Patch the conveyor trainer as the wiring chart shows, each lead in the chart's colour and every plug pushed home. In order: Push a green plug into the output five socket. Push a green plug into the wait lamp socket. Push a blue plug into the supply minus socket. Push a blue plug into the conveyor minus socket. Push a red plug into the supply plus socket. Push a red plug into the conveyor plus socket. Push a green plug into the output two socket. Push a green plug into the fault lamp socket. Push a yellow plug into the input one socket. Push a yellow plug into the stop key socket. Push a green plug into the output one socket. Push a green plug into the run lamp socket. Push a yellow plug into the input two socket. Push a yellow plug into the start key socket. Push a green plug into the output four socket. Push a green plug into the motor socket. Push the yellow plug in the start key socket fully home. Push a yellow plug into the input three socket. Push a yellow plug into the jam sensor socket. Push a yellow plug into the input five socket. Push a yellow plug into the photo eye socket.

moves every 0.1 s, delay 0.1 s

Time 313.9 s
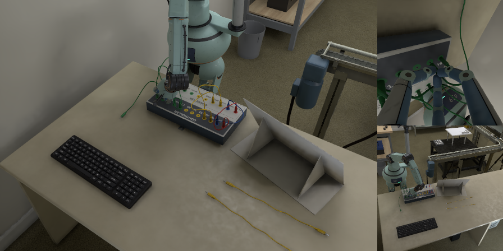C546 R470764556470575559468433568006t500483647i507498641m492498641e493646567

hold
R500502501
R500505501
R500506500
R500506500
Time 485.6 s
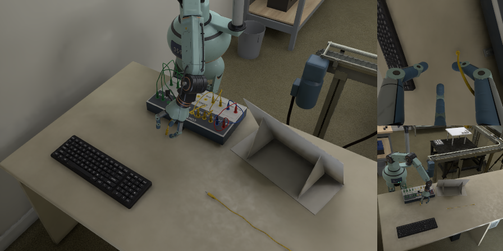C546 R477762500457590497590543505056t500464647i531518647m469518646e503648565

R500500500
hold
hold
hold
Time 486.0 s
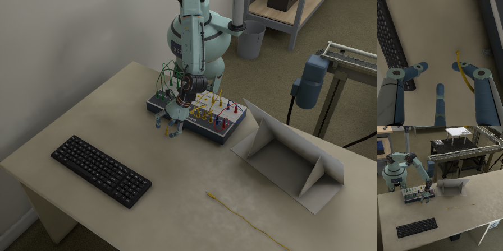C546 R477762500457590497590543505056t500464647i531518647m469518646e503648565

R495497500500500499500
R489493499500500498500
R483492499500500497500
R479493499500500496500
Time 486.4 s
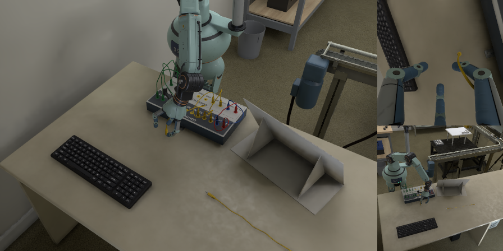C546 R473760500459591497591541505056t500464647i531518647m469518646e500646566

R476496499500500496500
R477501498500500496500
R483510499500500496500
R491517500501500496500
